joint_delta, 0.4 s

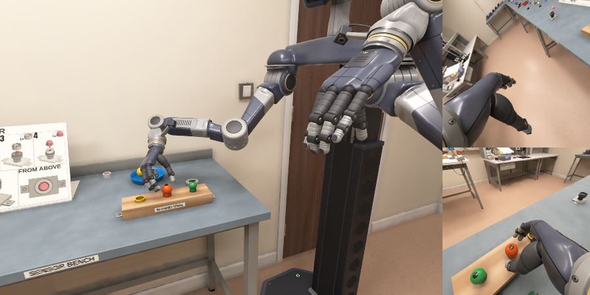R joints -11 57 63 57 -2 -102 -49, 580 -176 82, -30 48 -83, 87 49 -3, 57, tips 15 11 124, 24 82 125, 6 82 125, -10 40 66, -22 39 59. L joints 69 72 -34 116 71 -115 24, 395 337 333, 0 0 -100, -100 0 0, 96, tips 15 12 123, 21 -106 124, 4 -106 125, -13 -107 122, -28 -104 102. Torso joints 630. Base. Camera 737 610 439, -41 -86 -29, -90 43 -2

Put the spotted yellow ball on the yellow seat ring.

R529538473510478465509499t500500500i500500500m500500500r500500500l500500500 L500501500500500500500500 B500500500
